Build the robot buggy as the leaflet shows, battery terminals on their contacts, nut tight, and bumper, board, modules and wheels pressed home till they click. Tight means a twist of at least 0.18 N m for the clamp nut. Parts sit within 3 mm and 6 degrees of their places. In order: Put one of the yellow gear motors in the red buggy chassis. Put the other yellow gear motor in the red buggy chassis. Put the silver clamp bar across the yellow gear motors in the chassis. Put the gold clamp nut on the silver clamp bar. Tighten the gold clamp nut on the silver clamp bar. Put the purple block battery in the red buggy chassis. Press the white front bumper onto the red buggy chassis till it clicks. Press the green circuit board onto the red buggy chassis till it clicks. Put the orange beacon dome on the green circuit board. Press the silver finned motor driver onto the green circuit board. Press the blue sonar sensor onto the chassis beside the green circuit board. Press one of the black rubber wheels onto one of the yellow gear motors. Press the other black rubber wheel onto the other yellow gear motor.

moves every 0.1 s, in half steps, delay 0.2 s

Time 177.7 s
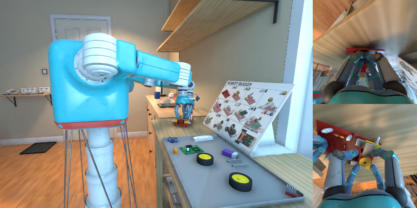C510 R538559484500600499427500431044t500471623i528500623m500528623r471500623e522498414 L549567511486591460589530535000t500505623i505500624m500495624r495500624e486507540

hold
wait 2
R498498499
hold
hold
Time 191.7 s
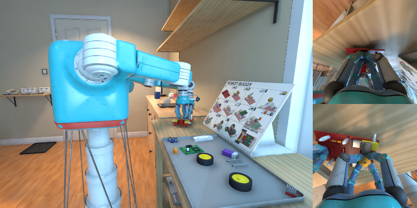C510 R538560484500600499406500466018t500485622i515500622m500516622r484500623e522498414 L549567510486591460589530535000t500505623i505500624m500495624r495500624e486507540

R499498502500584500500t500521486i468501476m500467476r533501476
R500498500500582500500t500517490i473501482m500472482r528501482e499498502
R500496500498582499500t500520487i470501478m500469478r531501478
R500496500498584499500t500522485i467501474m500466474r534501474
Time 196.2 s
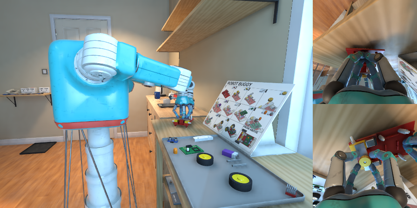C510 R537560484500600501600500505040t500473623i527500623m500526623r473500623e521502414 L549567510486591460589530535000t500505623i505500624m500495624r495500624e486507540

Rt500499500m500502500
R500496500m500502500
hold
R498494499m500500501
Rm500499500
Rm500499500
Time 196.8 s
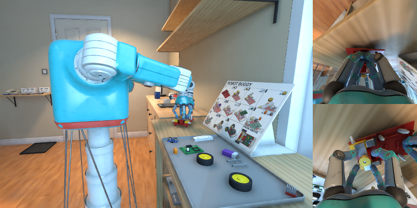C510 R537560484500600501600500505044t500472623i528500623m500529623r472500623e521502413 L549567510486591460589530535000t500505623i505500624m500495624r495500624e486507540

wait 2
R500496500500484500500
R499496502500466500500
R499498502500448500500
R498498499500434500500
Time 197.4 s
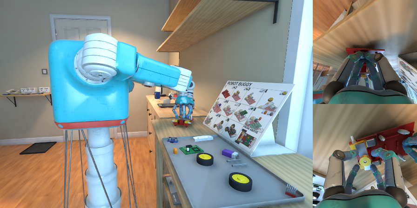C510 R538559484500600501599500513044t500472623i528500623m500528623r472500623e521502414 L549567510486591460589530535000t500505623i505500624m500495624r495500624e486507540

R498496499500420500500
R500496500500410500500e502488501
R500496500500410500500
R500496500500410500500
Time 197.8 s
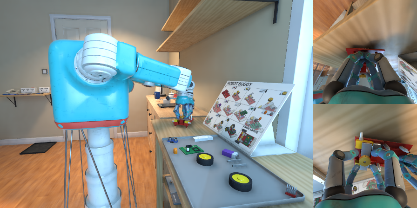C510 R537560484499600501578500562044t500472623i528500623m500528623r472500623e521501414 L549567510486591460589530535000t500505623i505500624m500495624r495500624e486507540

R498498499500406500500
R497498501500406500500
R498496499500408500500
R498496499500408500500
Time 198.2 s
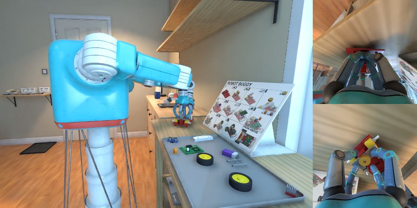C510 R538560484499600500519500598044t500472623i528500623m500528623r472500623e521500414 L549567510486591460589530535000t500505623i505500624m500495624r495500624e486507540

R500496500500410500500
R500496500500408500500e502490501
R498496499501408498500
R498498499500408500500
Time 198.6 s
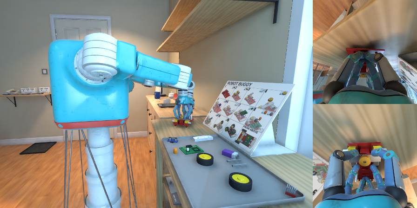C510 R538560484499600500452500588044t500472623i528500623m500528623r472500623e522499414 L549567510486591460589530535000t500505623i505500624m500495624r495500624e486507540

R498498499500408500500
R497496501500406500500
R500496500500408500500
R500496500500408500500
